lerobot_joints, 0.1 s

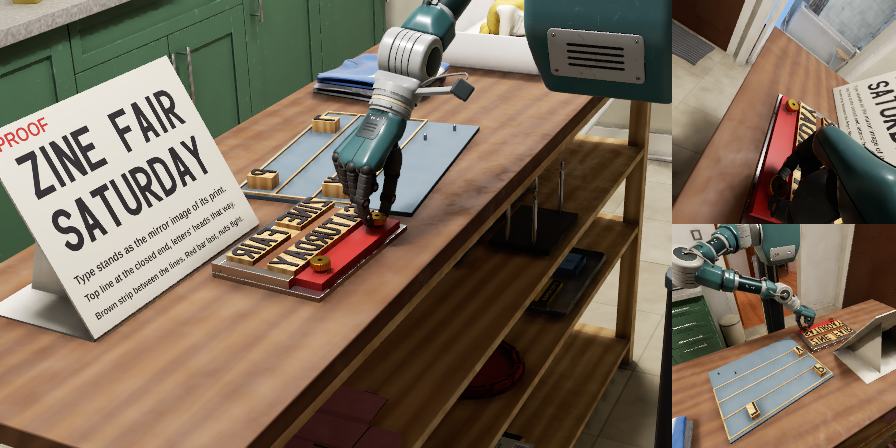R joints 80 46 -117 123 57 -30 12, 360 -5 38, -1 0 -100, 20 98 0, 10, tips 14 29 124, 16 63 125, 7 45 63, -10 43 56, -22 42 51. Torso joints 780. Base. Camera -291 1236 664, 45 -79 -41, -88 -48 -5
{"j1.pos": 80.5, "j2.pos": 45.6, "j3.pos": -116.9, "j4.pos": 123.1, "j5.pos": 56.8, "j6.pos": -29.8, "j7.pos": 11.7, "grip.pos": 11, "thumb_x.pos": 14.0, "thumb_y.pos": 28.6, "thumb_z.pos": 124.0, "index_x.pos": 15.7, "index_y.pos": 63.0, "index_z.pos": 124.5, "middle_x.pos": 6.6, "middle_y.pos": 44.6, "middle_z.pos": 62.8, "ring_x.pos": -10.1, "ring_y.pos": 43.3, "ring_z.pos": 55.9, "little_x.pos": -21.8, "little_y.pos": 42.0, "little_z.pos": 51.1, "t1.pos": 780.0, "forward.pos": 0.0, "left.pos": 0.0, "turn_left.pos": 0.0}

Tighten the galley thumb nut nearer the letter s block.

{"j1.pos": 76.2, "j2.pos": 47.1, "j3.pos": -112.6, "j4.pos": 125.4, "j5.pos": 48.0, "j6.pos": -34.7, "j7.pos": 21.9, "grip.pos": 0, "thumb_x.pos": 16.4, "thumb_y.pos": 47.2, "thumb_z.pos": 118.8, "index_x.pos": 18.3, "index_y.pos": 46.1, "index_z.pos": 118.5, "middle_x.pos": 6.6, "middle_y.pos": 44.6, "middle_z.pos": 62.8, "ring_x.pos": -10.2, "ring_y.pos": 43.6, "ring_z.pos": 55.6, "little_x.pos": -21.0, "little_y.pos": 41.2, "little_z.pos": 51.1, "t1.pos": 780.3, "forward.pos": 0.0, "left.pos": -0.1, "turn_left.pos": 0.0}
